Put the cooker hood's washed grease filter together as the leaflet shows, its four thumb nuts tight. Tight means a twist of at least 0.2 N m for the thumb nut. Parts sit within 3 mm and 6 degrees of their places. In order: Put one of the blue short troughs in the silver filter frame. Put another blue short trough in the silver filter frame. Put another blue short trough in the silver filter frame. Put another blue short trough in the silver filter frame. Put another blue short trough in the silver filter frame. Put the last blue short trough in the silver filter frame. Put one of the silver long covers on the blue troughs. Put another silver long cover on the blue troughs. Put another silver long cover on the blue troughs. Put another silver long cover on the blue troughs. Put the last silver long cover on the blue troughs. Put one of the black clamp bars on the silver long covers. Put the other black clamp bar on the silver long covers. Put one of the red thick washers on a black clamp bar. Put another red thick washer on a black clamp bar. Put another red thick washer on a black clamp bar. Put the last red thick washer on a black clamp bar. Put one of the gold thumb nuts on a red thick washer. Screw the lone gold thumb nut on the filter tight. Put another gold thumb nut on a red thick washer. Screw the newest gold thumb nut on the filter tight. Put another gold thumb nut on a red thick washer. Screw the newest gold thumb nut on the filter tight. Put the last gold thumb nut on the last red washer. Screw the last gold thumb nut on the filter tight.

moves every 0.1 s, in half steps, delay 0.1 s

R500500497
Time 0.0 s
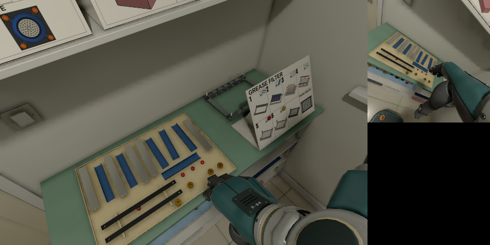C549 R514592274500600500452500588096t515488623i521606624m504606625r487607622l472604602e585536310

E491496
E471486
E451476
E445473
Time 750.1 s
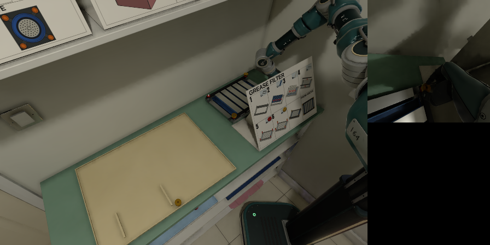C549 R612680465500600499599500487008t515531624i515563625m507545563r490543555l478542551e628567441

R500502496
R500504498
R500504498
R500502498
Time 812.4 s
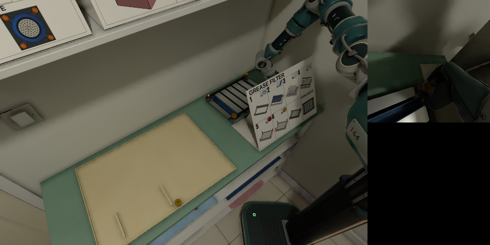C549 R612683464500600499599500489024t515519624i515574625m507543574r490540566l479539559e619563442

R500498496502482500500
hold
R502500498500498500500
hold
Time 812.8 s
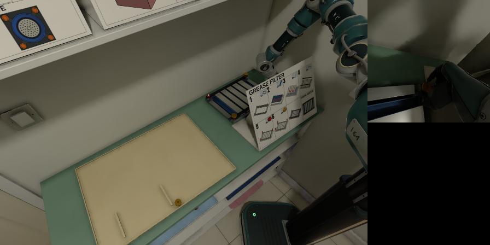C549 R612683464500600500600500504024t515519624i515574625m507543574r490540566l479539559e619562442

hold
R500498498
hold
Rt500504500i500496500
R502498500
Rt500504500i500496500
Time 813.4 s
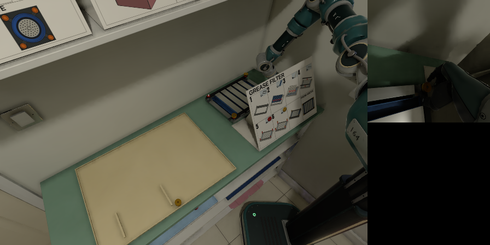C549 R612683464500600500600500504022t515521624i515572625m507543574r490540566l479539559e619562442

Rt500503500i500496500
Rt500503500i500496500
Ri500496500
Rt500503500i500496500
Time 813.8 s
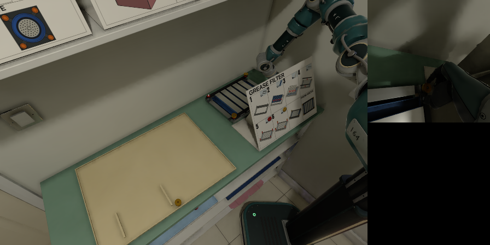C549 R612682464500600500600500504015t515525624i515567625m507543574r490540566l479539559e619562442

Ri500496500
Rt500503500i500495500
Rt500503501i500501500
R500500498500506500500t500499500i500498499
R498500498500520500500t500508498i501489497m500500499r500500499l500500499
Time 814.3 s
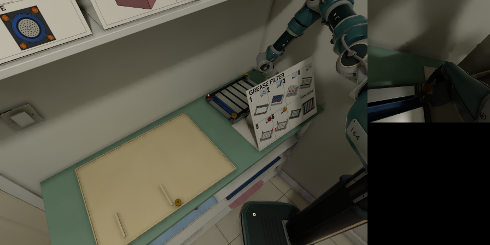C549 R612682464500600500600500504012t515527624i515565626m507543574r490540566l479539559e619562442

R498500498500530500500t501518494i503479493m500500497r500500497l500500497
R498498498500532500500t502524491i504475490
R498498498500532500500t504523492m500500497r500500497
R498498496500534500500t505523492i504475490m500500497r500500497l501501498
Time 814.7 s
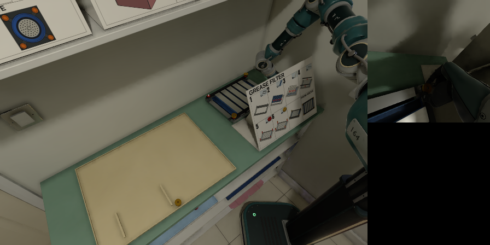C549 R612683465500600500599500486009t513529624i515563625m507544571r490540564l479539557e618563442

R498498496500534500500t507523492m500500497l501501498
R500498496500498500500m500500497r500500497l500501498
Rt509524492m500500497r500500497l500500498
hold
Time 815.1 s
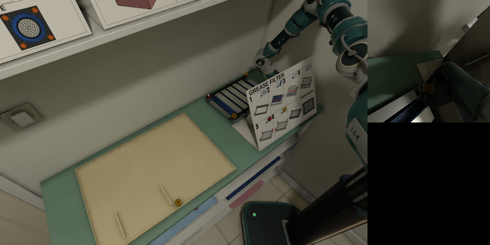C549 R612683465500600500596500471009t511529624i515563625m507544568r490540561l479540554e618564442

Rm500500497r500501497l500501498
hold
Rt507525491m500501498
R498498498500504500500t508529489i505472488m500501498r500501499l500501499
R498498500500508500500
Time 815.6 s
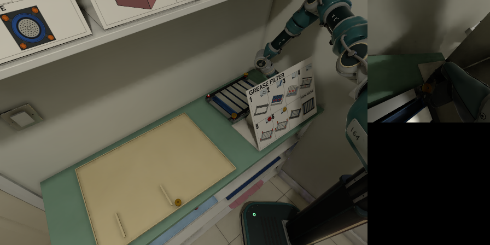C549 R612683465500600500597500475009t513529624i516563625m507544564r490541557l479541552e618564442

R498498500500510500500r499501499
R498498498500510500500r499501499
R498498498502510500500
R498498496502510500500t510529488r500501499
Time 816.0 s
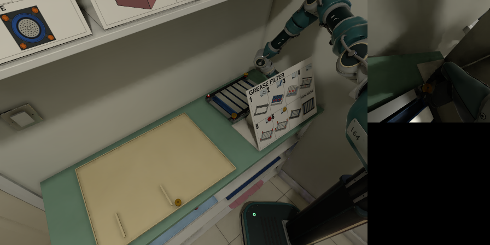C549 R612683465500600499595500469009t512529624i515563625m507545563r490542556l478542551e618564442

R498498496500508500500
R498498496500506500500
R500498496500506502500
hold
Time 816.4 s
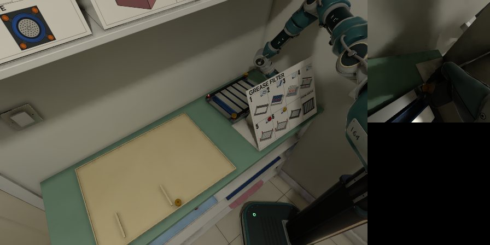C549 R612683465501600500593499465009t512530623i515563625m507545563r490543556l478542551e617564442

R500498498500504500500t510529489
R498498498500504500500
R498498498500504500500
R498498498500504500500
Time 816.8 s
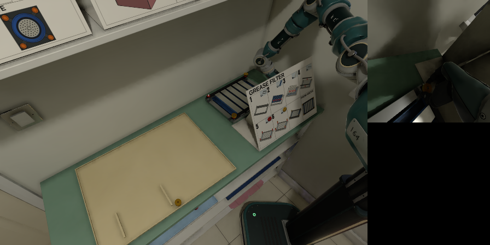C549 R612683465500600500593500462009t513529624i515563625m507545563r490543556l478542551e617564442

R498498498500504500500
R498498498500506500500t511529488
hold
R500498498500504500500
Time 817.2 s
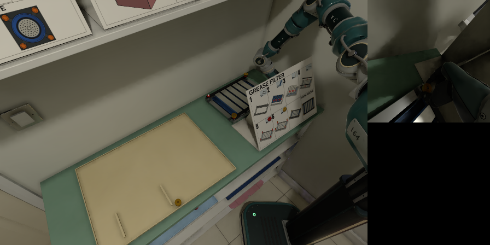C549 R612682465500600500592500460009t513529624i515563625m507545563r490543556l478542551e617565442

R500498498502506500500
R500498498502510500500
R500498498500510500500
R500498500500510500500
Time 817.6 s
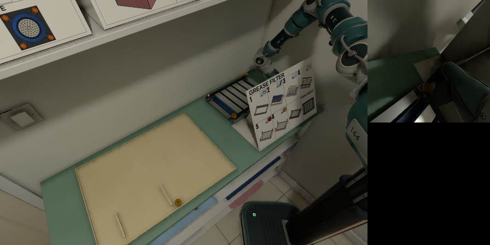C549 R612682464500600500590500456009t515529624i515563625m507545563r490543556l478542551e617565442

R500498500500510500500
R500498498500512502500
R500498498500512502500
R500498498500510500500
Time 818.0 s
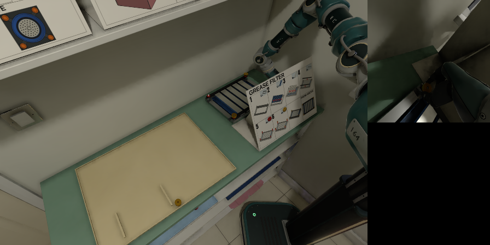C549 R612683464500600500587500450009t515529624i515563625m507545563r490543556l478542551e617565443

R500498498500510500500
R500498498500510500500
R500498500502510500500
R500498498502512500500
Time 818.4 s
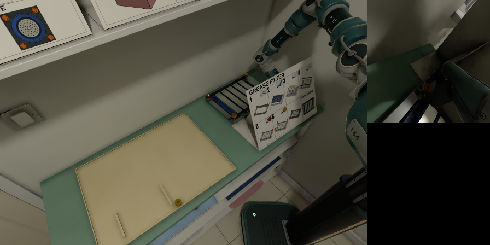C549 R612682464500600499583500445009t515529624i515563625m507545563r490543556l478542551e617565443

R500498498500512500500
R500498498500510500500
R500498498500510500500
R500498498500510500500
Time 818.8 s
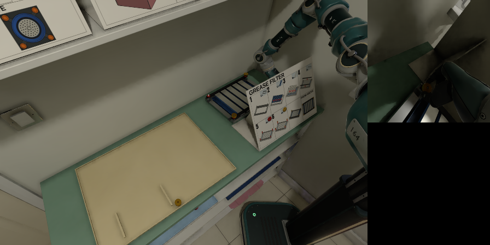C549 R612683464500600500579500439009t515529624i515563625m507545563r490543556l478542551e617566443

R500498498500512500500
R500498500500512500500
R500498500500510500500
R502498500500510500500
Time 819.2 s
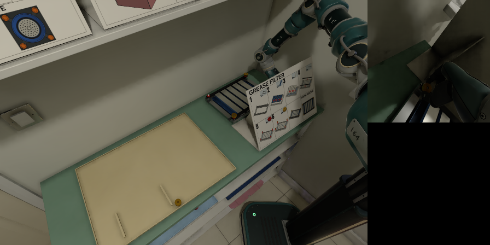C549 R612683464500600500574500433009t515529624i515563625m507545563r490543556l478542551e617566443

R502498498502510500500
R502498498502510500500
R502498500500508500500
hold
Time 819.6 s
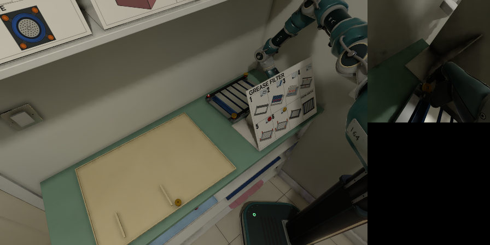C549 R612683464500600500570500429009t515529624i515563625m507545563r490543556l478542551e616566443

hold
R500498498500506500500
R500498498500510500500
R500498500502512500500
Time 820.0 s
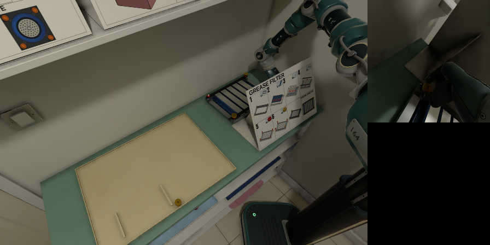C549 R612683464500600499568499427009t514530624i515563625m507545563r490543556l478542551e616567443

R500498500502512500500
R500498500500512500500
R500498500500512502500
R500498500500512502500
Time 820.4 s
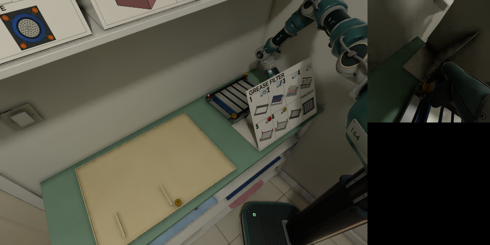C549 R612683464500600500562499422009t514530624i515563625m507545563r490543556l478542551e616567443

R500498500502510500500
R500498500502510500500
R500498500500512500500
R500498500500512500500
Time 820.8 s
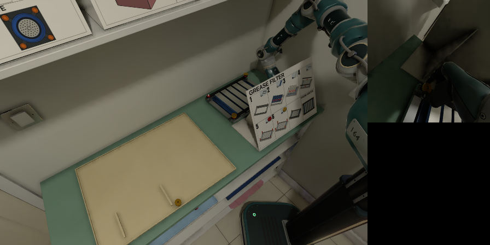C549 R612683464500600500556500417009t514530624i515563625m507545563r490543556l478542551e616567443

R500498500500512500500
R500498500502512500500
R500498500502512500500
R500498500500512502500
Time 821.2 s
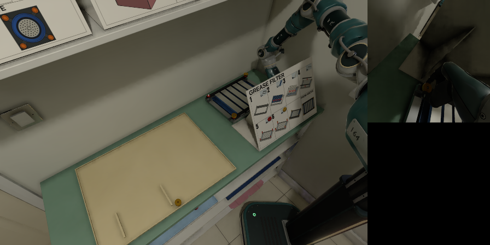C549 R612683464500600500550500413009t514530624i515563625m507545563r490543556l478542551e616568443

R500498500500512502500t511529488
R500498500502512500500
R500498500502512500500
R500498500500512500500
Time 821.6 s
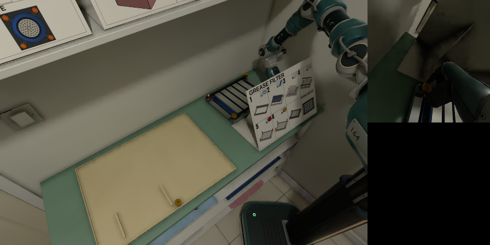C549 R612683464500600500543500410009t515530624i515563625m507545563r490543556l478542551e616568443

R500498500500512500500
R500498500502512500500
R500498500502512500500
R500498500500512500500
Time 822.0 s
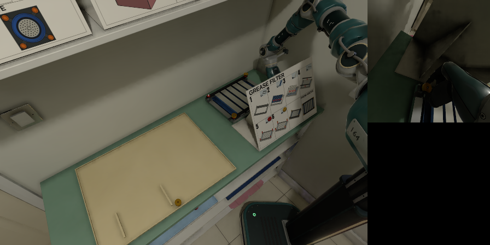C549 R612683464500600500535500407009t515530624i515563625m507545563r490543556l478542551e616568443

R500498500500512500500
R500498500502512500500
R500498500502512500500
R500498500500512500500
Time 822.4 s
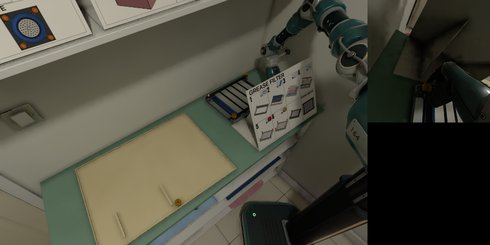C549 R612683464500600500528500404009t515530624i515564625m507545563r490543556l478542551e616568443

R500500500500512502500
R500498500502512502500
R500498500502512500500
R500500500500512500500
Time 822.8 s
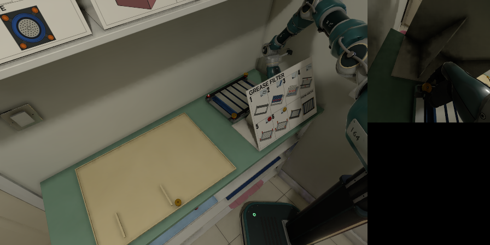C549 R612683464500600500521500402009t515530624i515563625m507545563r490543556l478542551e616568443

R500498500500512500500
R500498500502512500500
R500500500502512500500
R500498500500512500500
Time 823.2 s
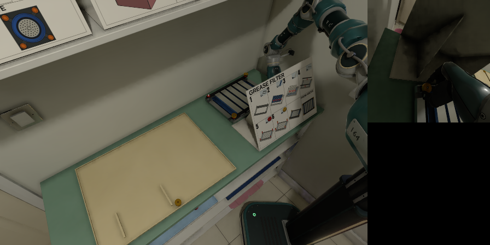C549 R612683464500600500513500401009t515530624i515563625m507545563r490543556l478542551e616568443

R500498500500512500500
R500500500502512500500
R500498500502512500500
R500498500500512500500
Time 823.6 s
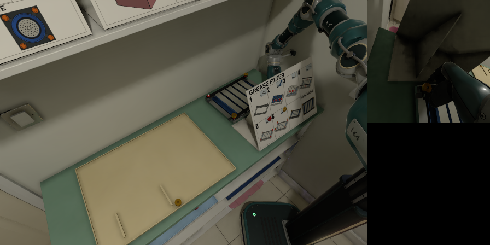C549 R612683464500600500505500400009t515530624i515563625m507545563r490543556l478542551e616569443

R500498500500512500500
R500498500502512500500
R500498500502512500500
R500498500502512500500
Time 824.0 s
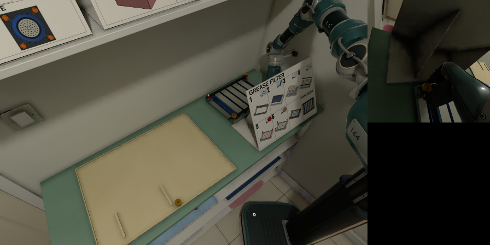C549 R612683464500600500498500400009t515530624i515563625m507545563r490543556l478542551e616569443

R500498500500512500500
hold
hold
R502498500502506502500
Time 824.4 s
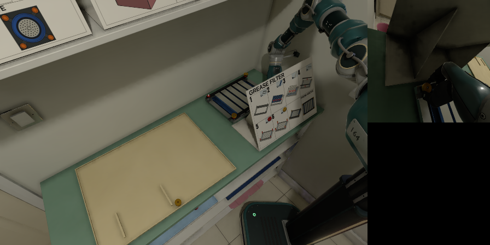C549 R612683464500600499492499400009t515530624i515563625m507545563r490543556l478542551e616569443

R502498500502510502500
R500498500502510500500
R500498500502510498500
R500498500500512500500
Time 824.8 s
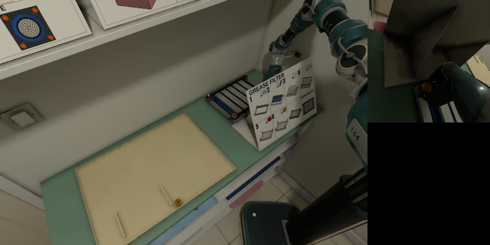C549 R612683464500600500487500401009t515530624i515563625m507545563r490543556l478542551e616568443

R502500500500512500500
R500500500502512500500
R500498500502512500500
R500498500500510500500
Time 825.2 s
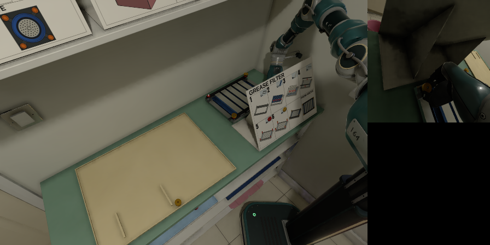C549 R612683464500600500480500402009t515530624i515563625m507545563r490543556l478542551e616568443

R500498502500510500500
R500498500502512500500
R500498500502512500500
R500498500502512500500
